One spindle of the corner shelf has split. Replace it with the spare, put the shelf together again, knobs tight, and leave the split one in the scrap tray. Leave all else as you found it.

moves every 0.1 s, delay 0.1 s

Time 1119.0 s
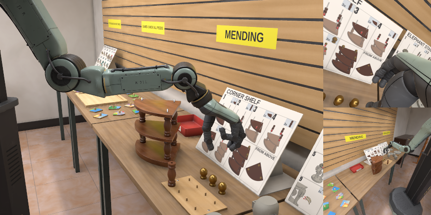C517 R546601480501600500600499510046t520524649i531588650m508589650r487548579e431544475

R496457498500501501500
R496457497500502501500
R495456498500502501500
R496456499500502501500
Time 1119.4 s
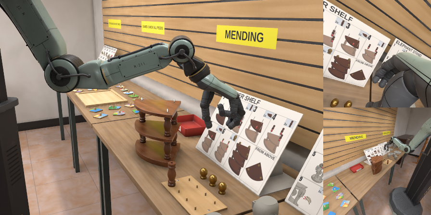C517 R544582478501600500600499507046t520524649i531588650m508589650r487548579e430545475

R497457499500502501500
R498462499
R499471498500501501500
R500482498
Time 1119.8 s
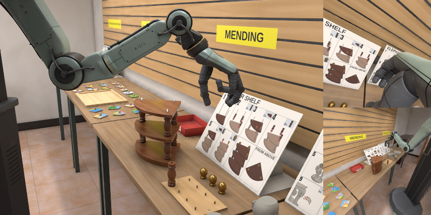C517 R542564478501600500600499504046t520524649i531588650m508589650r487548579e433543474

R500493499
R500498500500500500500
hold
hold
B499500503
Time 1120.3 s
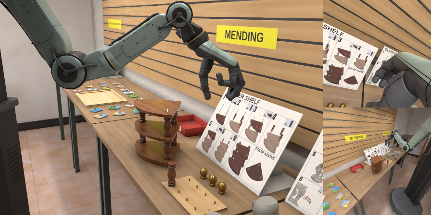C517 R542561477500600500600500504046t520524649i531588650m508589650r487548579e435542474

B496500513
B493500526
R499500500 B489500538
R499500501 B486499547
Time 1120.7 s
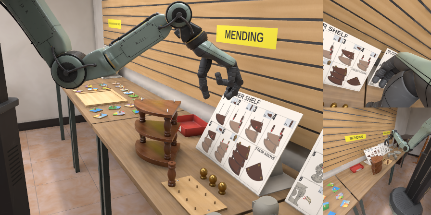C517 R541561482500600500600500508046t520524649i531588650m508589650r487548579e434542475

B484499554
B484499556
B484499555
R500500501 B485499551
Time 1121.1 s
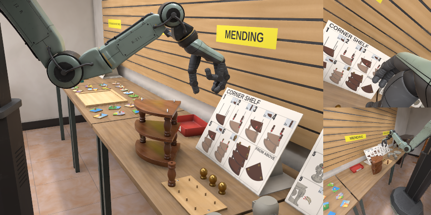C517 R534561501500600500597500523046t520524649i531588650m508589650r487548579e430542476

B486499544
B489500535
R500500499 B493500523
B497500510
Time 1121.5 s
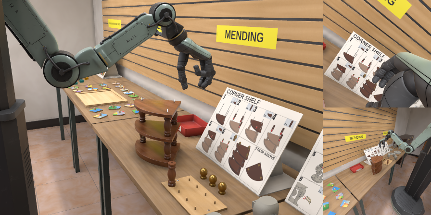C517 R526561515500600500593500537046t520524649i531588650m508589650r487548579e426542477

R501500500
hold
hold
hold
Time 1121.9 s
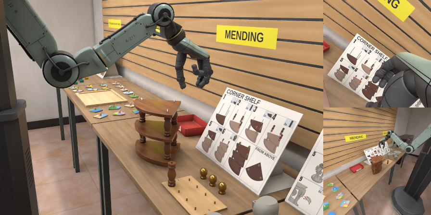C517 R525561517500600500592500538046t520524649i531588650m508589650r487548579e426542477

hold
hold
Re502503501
R500499500
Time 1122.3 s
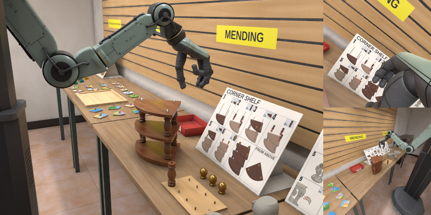C517 R525561517500600500592500538046t520524649i531588650m508589650r487548579e426542477

Re504507501
Re505509502
Re506511502
Re507511502
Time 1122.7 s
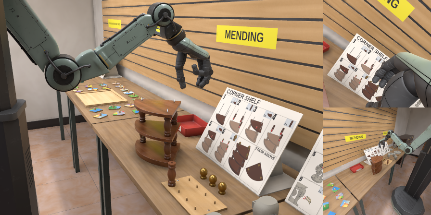C517 R525561517500600500592500538046t520524649i531588650m508589650r487548579e427545477

Re508512503
Re509513503
Re510513503
Re510513503
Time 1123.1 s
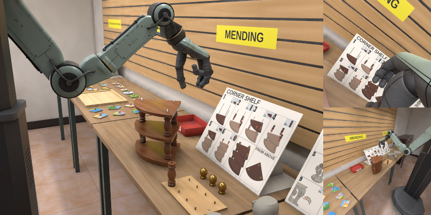C517 R525561517501600500592499538046t520524649i531588650m508589650r487548579e431551478

Re510513503
Re510513503
Re510512503
Re510511503
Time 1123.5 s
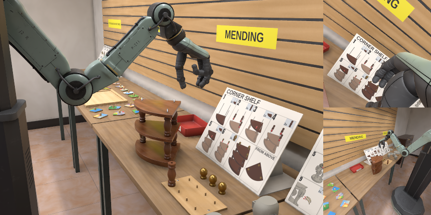C517 R525561517501600500592499538046t520524649i531588650m508589650r487548579e435557479

Re510511503
Re510511503
Re510511503
Re510510503
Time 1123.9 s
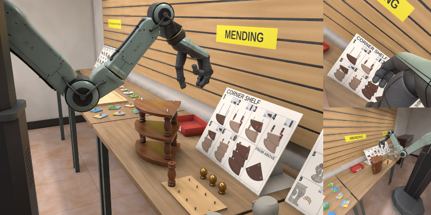C517 R525561517501600500592499538046t520524649i531588650m508589650r487548579e439562481

R500500500e509508503
Re506506502
Re505504502
hold
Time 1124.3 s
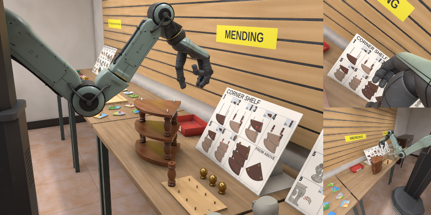C517 R525561517501600500592499538046t520524649i531588650m508589650r487548579e443566482

Re502503501
hold
hold
hold
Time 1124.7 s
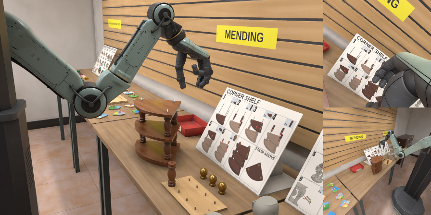C517 R525561517500600500592500538046t520524649i531588650m508589650r487548579e444567482

hold
R496503502498497499500t500502500i500498500m500498500
R493505504495493497500t500505500
R489507506493490496500t500501500i500499500m500499500
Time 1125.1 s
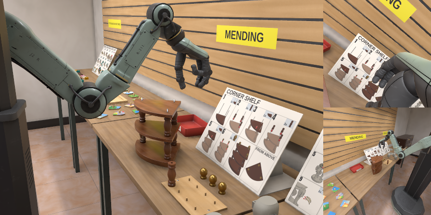C517 R524562517502600498591499541044t520525649i531587650m508588650r487548579e443567483

R486508507491487495500
R485507506490486494500
R485507506490486494500
R485507505491486495500
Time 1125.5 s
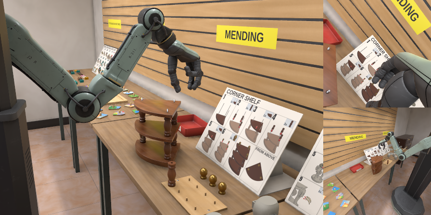C517 R519565519512598485581499559043t520525649i531587650m508587650r487548579e438571484

R484507505490485495500
R485505505490486494500
R485505505490486495500
R486504504490486495500
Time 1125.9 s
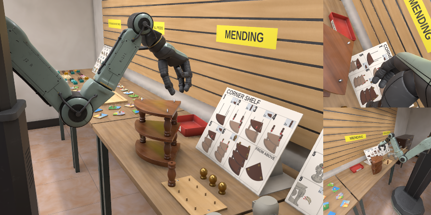C517 R513567521526593475566502575043t520525649i531587650m508587650r487548579e431575485

R486504504490486494500
R486504503490487494500
R485504503490487494500
R485503504490486494500
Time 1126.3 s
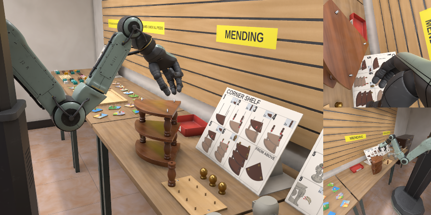C517 R507569522541586468549509587043t520525649i531587650m508587650r487548579e425579486

R485502503490486494500
R486501502490487494500
R487501502489487494500
R486501502489487494500
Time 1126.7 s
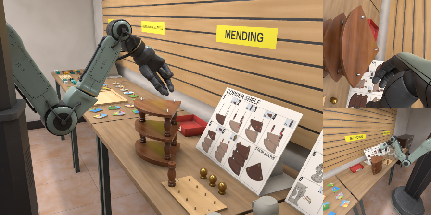C517 R501569523556575465531520593043t520525649i531587650m508587650r487548579e418582485

R486500502490487494500
R487501502490487494500
R488502502489487494500
R488502503489487493500
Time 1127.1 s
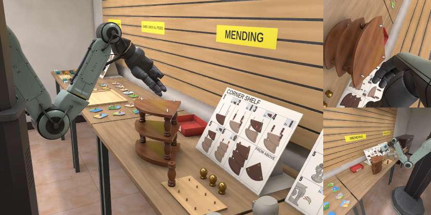C517 R496569524570563467514533593043t520525649i531587650m508587650r487548579e411585484

R489502503489488493500
R490503502489488493500
R490503502490487493500
R490503503490487493500
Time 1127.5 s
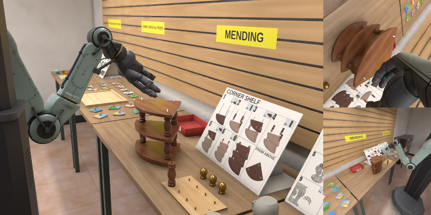C517 R492569526583549473501547588043t520525649i531587650m508587650r487548579e404588481

R491504503489488493500
R492505503489488493500
R492505504489487493500
R492505504489487493500
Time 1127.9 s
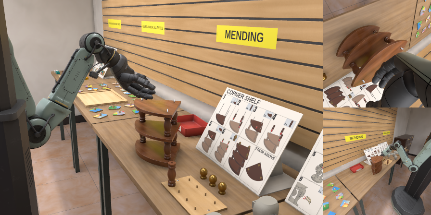C517 R488571527592536483490562578043t520525649i531587650m508587650r487548579e397590478

R493506504489488492500
R493507505489488492500
R493508506489488492500
R492507505489488492500
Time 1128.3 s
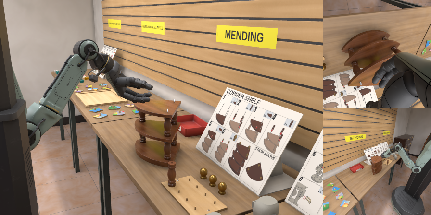C517 R485573530597522497485576564043t520525649i531587650m508587650r487548579e391592473

R491507504489488492500
R491507504489488492500
R492507504489488492500
R491507505489488492500
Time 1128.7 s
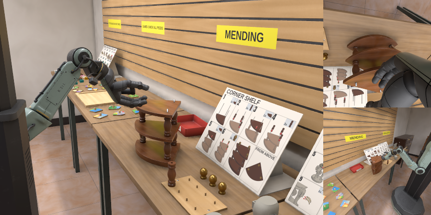C517 R481575533599510512485587547043t520525649i531587650m508587650r487548579e384593467

R490507505489488492500
R490506505489488491500
R489506505490488491500
R488507505490488492500
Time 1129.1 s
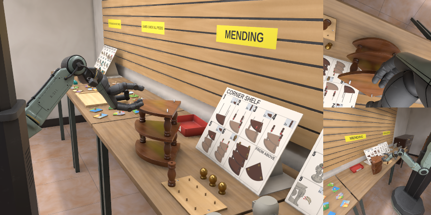C517 R477578536596501530491595529043t520525649i531587650m508587650r487548579e378593460

R488506505489488491500
R488507505489488491500
R488511504490489492500
R491521504492491493500
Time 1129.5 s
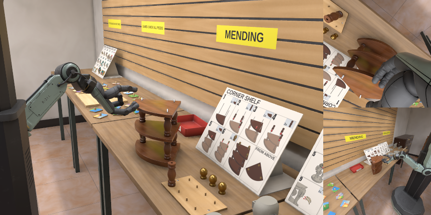C517 R471581539588494547500599512043t520525649i531587650m508587650r487548579e373593453

R495529504494494494500
R498530502496497497500
R500524501
R501514500
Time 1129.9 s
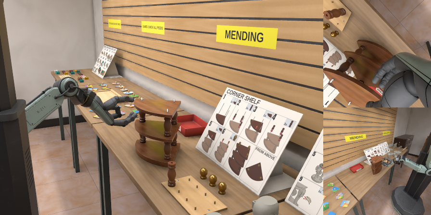C517 R469592541584492554507600504043t520525649i531587650m508587650r487548579e368592447

hold
hold
hold
R504499502
R508499504
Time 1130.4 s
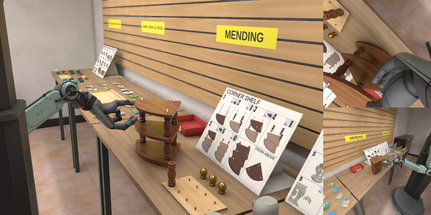C517 R469595540584492554506600504043t520525649i531587650m508587650r487548579e368591446

R513500506
R517500507500499500500
R518499508
R517499508
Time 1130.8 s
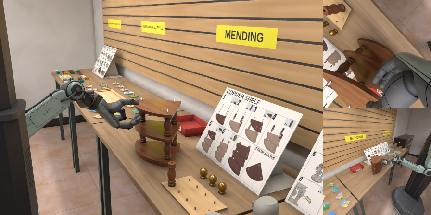C517 R475594543584492554507600504043t520525649i531587650m508587650r487548579e371592451

R514499506
R510500504
R506500502
hold
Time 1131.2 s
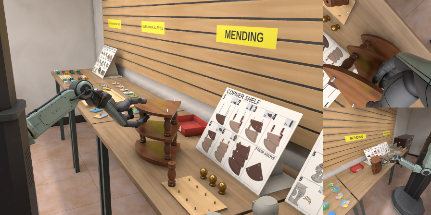C517 R481594546583492555506600504043t520525649i531587650m508587650r487548579e374593456

hold
hold
Rt500504500i500496500m500497500
Rt500505500i500495500m500495500
Rt500505500i500495500
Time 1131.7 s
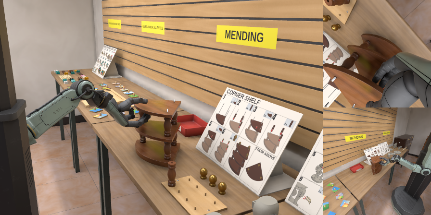C517 R482594546583492555506600504042t520526649i531586650m508587650r487548579e375593456

Rt500505500i500495500m501496500
Rt500504500i500495500m501496500
Rt500504500i500495500m500496500
Rt500505500i500495500m500495500
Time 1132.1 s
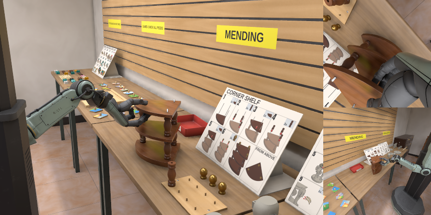C517 R482594546583492555506600504029t520532649i531579650m508581650r487548579e375593456

Ri500495500m500495500
Rt500504500i500494500m500495500
Rt500505500i500494500m500495500
Rt499505500i500494500m500495500
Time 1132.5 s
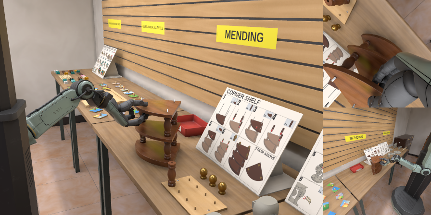C517 R482594546583492555506600504018t520537649i531573650m508575650r487548579e375593456

Rt499505500i500494500m500495500
Rt499500500i500499500m500495500
Rm500495500
Rt501512496i498492497m499496498
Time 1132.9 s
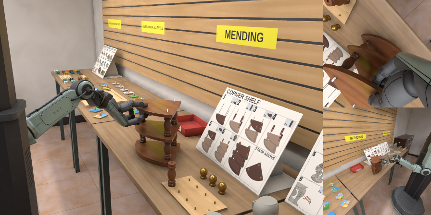C517 R482594546583492555506600504010t519540649i531569651m508569650r487548579e375593456

Rt504532487i496482493m499488493r500500497
Rt507548475i495474488m498480487r500500496
Rt508552471i494471486m498477486
Rr500500497
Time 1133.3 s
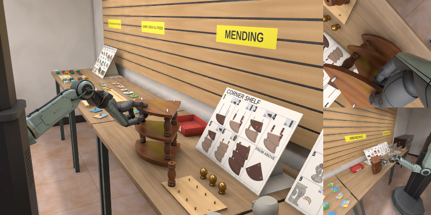C517 R482594546583493555506600504006t519543648i530567650m509568649r487549577e375593456

Rt508550471r500500497
Rr500500497
R500499500r500501497
R500498500r500501497
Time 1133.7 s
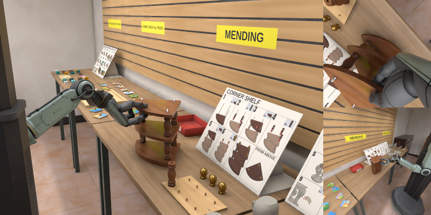C517 R482594546583493555506600504005t520543648i531567650m509568649r487549573e375593457

R499497500
R499496500r500501497
R500496500
R500496501
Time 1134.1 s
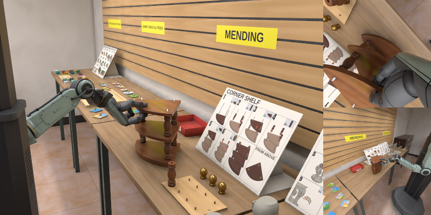C517 R481593546583493555506600504005t520543648i531567650m509568649r487550570e375593457

Rr499502499
hold
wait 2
R500498500
R500497500
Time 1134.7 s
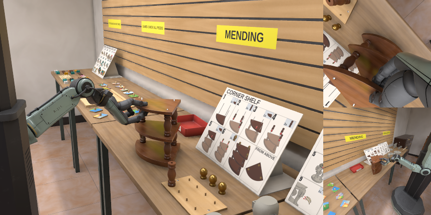C517 R481593546583493555506600504005t519543648i531567650m509568649r486552568e375593457

R500495500
R500494500
R500494500
R500494499
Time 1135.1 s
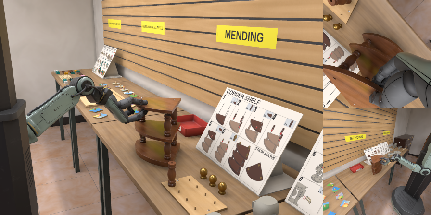C517 R482591546583493555506600504005t519543648i531567650m509568649r486552568e376593458

R500493499
R500493500501500499500
R500494500
R499494500
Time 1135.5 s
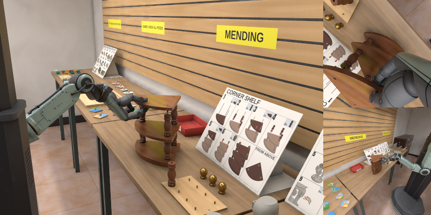C517 R482588546583492555506600504005t519543648i531567650m509568649r486552568e376593458

R499495500
R500497500
hold
hold
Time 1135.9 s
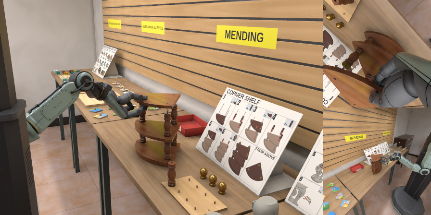C517 R481586546583492555506600504005t519543648i531567650m509568649r486552568e377593458

R500495500
R499491501
R495490504
R490492509
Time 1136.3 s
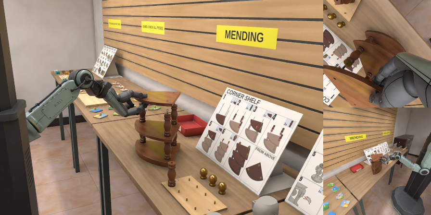C517 R481584546583492555506600504005t519543648i531567650m509568649r486552568e377593459

R485494516
R481496522500499500500
R479498525500498500500
R478499525500497499500
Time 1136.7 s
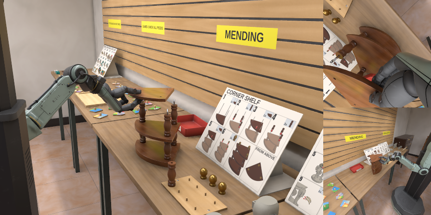C517 R474582554583493555506600504005t519543648i531567650m509568649r486552568e379593461

R478500524501497499500
R477501524501497500500
R477501523500497500500
R478501523
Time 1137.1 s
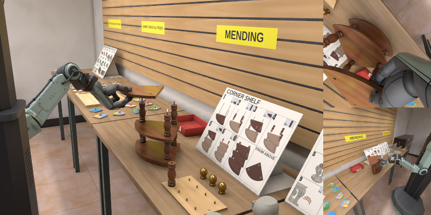C517 R463582565581492558506600505005t519543648i531567650m509568649r486552568e380593464

R479501523500498500500
R479501524500497500500
R478501524500497500500
R478500524501497499500
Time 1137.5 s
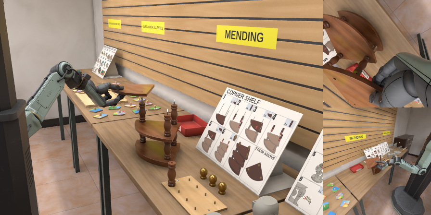C517 R453583576579493561506600504005t519543648i531567650m509568649r486552568e381593468

R478499524501497499500
R478499524500497500500
R478501523500497500500
R477503523
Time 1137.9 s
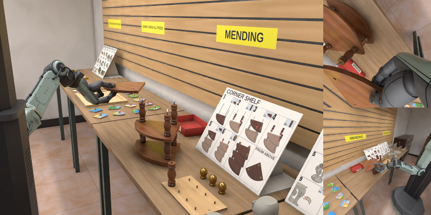C517 R443583587577492564506600505005t519543648i531567650m509568649r486552568e381592475

R477505522501498500500
R478509522
R480513522500498500500
R482515521500498500500
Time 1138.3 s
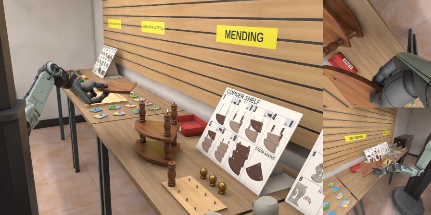C517 R433587597575492565506600505005t519543648i531567650m509568649r486552568e380591481

R483516520501498500500
R482517520501498501500
R481517521
R481517521500498500500
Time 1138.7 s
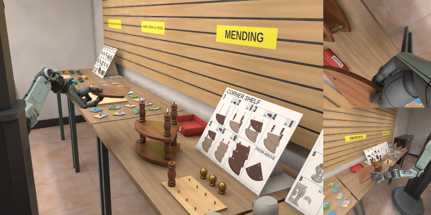C517 R425594606574492567505600506005t519543648i531567650m509568649r486552568e379590486

R482518520
R483517519501498501500
R483516520501498501500
R483516520
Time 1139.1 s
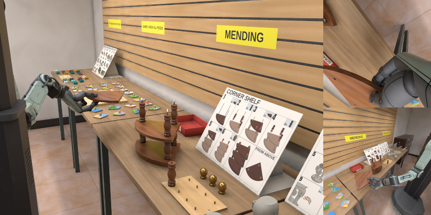C517 R417602615573492568504600507005t519543648i531567650m509568649r486552568e377588492

R482517519500498500500
R484519518
R486523516501498501500
R489526513
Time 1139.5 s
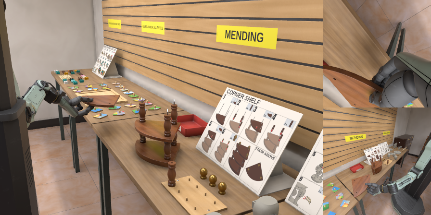C517 R409611624572492569504600507005t519543648i531567650m509568649r486552568e374585500

R494529510
R497530507t508549472m497476486
R499532504
R499532502
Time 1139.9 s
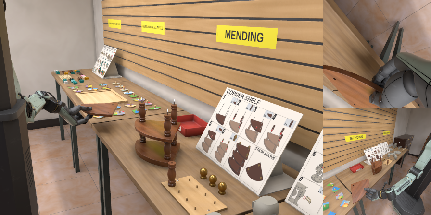C517 R407624628571492570504600508005t519543648i531567650m509568649r486552568e373583505

R499532501
R499531500
R499525500
R499518500
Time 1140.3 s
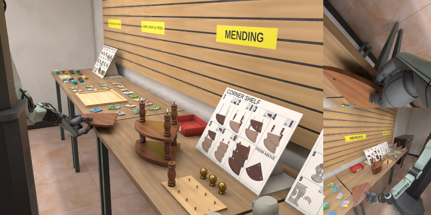C517 R406638629571491570504600508005t519543648i531567650m509568649r486552568e372580511

R500509500
hold
hold
hold
